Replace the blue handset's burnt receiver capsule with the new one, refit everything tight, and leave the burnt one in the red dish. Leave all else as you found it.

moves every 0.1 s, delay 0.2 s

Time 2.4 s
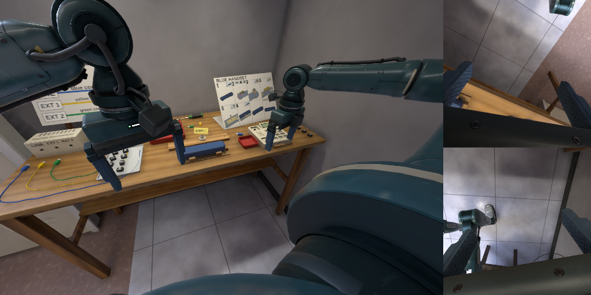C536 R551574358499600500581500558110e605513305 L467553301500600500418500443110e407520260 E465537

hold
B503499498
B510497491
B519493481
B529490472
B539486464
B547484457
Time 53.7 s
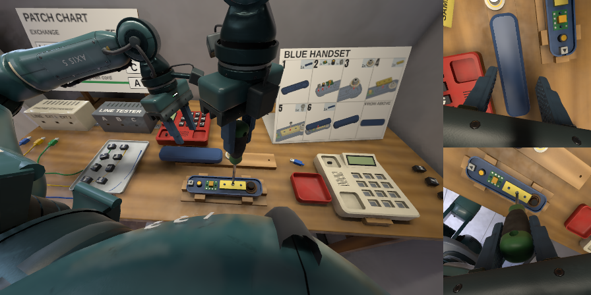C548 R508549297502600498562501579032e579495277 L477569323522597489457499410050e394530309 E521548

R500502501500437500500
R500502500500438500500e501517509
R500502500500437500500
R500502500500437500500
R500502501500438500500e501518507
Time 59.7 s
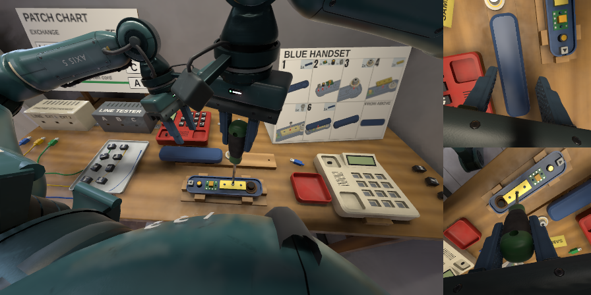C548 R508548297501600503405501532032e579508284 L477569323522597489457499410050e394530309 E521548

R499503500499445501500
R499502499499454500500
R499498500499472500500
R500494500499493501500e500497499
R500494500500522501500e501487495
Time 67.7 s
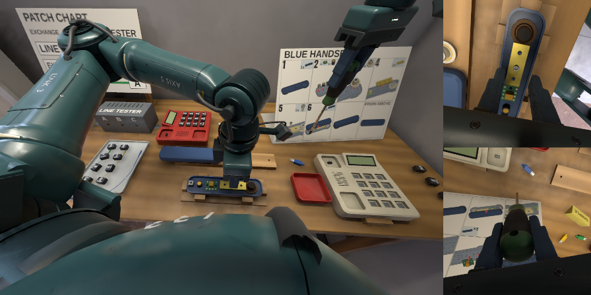C548 R568536334499600502407499462032e601509271 L508580297500600500493500400031e441521331 E521548

hold
L500507501
L500515501
L500518501500499501500
L500517501
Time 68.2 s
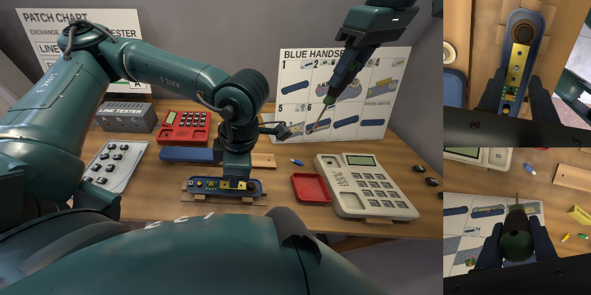C548 R568536335499600502407500462032e601509272 L508582297500600500493500400031e441523331 E521548

L500514501500500500500
L500511500
L500506500
hold
hold
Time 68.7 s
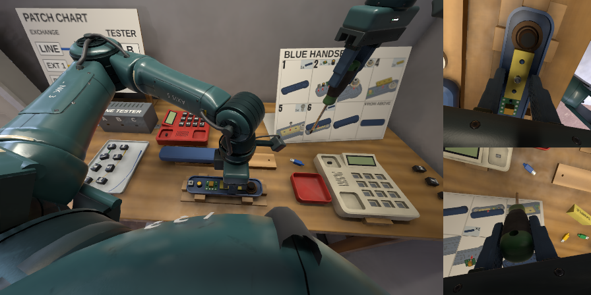C548 R568536335499600502407500462032e601509272 L508589297500600500493500400031e442527332 E521548

L500500500500500500489
hold
hold
hold
hold
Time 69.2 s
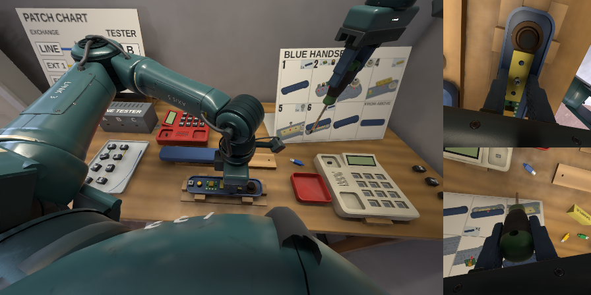C548 R568536335499600502407500462032e601509272 L508590297500600500493500400024e441527332 E521548

hold
L500498500
L500495500
L500493500
L500492500
L500491500
L500490500
hold
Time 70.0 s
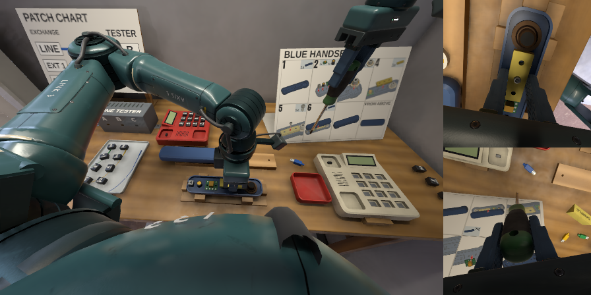C548 R568536335499600502407500462032e601509272 L508586297500600500493500400024e441525332 E521548

L500498500
hold
hold
L503492503
L508486509
L518488521
